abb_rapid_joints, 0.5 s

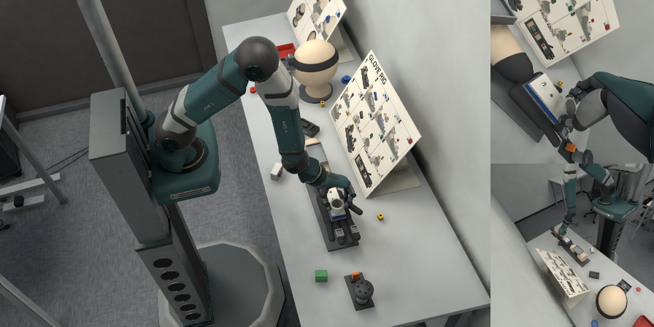R joints 18 40 135 -34 -29, 468 -138 140, -1 -31 -95, 100 9 -3, 32, tips 16 21 124, 24 69 125, 6 67 126. Torso joints 758. Base. Camera 208 -919 1383, 1 63 -78, 98 -18 -13
MoveAbsJ [18.3,40.0,135.2,-34.0,-29.5], vmax, fine, tool0;
g_MoveTo 31.9;
Set_thumb [15.7,21.1,124.0];
Set_index [23.9,68.8,125.5];
Set_middle [5.8,67.1,125.7];
Set_torso [757.9];
Set_base [0.0,0.0,0.0];

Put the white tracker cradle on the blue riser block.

MoveAbsJ [18.3,40.1,134.8,-33.6,-29.6], vmax, fine, tool0;
g_MoveTo 17.1;
Set_thumb [17.1,47.0,116.3];
Set_index [22.2,55.7,122.0];
Set_middle [6.1,55.1,120.6];
